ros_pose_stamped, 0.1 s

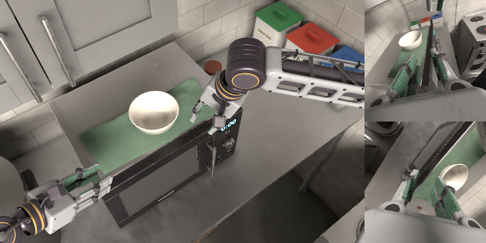R 521 -196 433, 29 13 -95, 86 40 32, 40. L 544 100 406, 23 -87 -44, -97 -24 -4, 34. Camera 158 106 1081, 49 -31 -81, -57 -82 -3
right_pose: {position: {x: 0.5213, y: -0.1958, z: 0.4332}, orientation: {x: 0.530, y: 0.832, z: 0.135, w: 0.091}}
right_gripper: {position: 0.0400}
left_pose: {position: {x: 0.5444, y: 0.0997, z: 0.4063}, orientation: {x: 0.661, y: -0.530, z: 0.427, w: 0.315}}
left_gripper: {position: 0.0338}

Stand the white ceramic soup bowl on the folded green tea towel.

finished: true
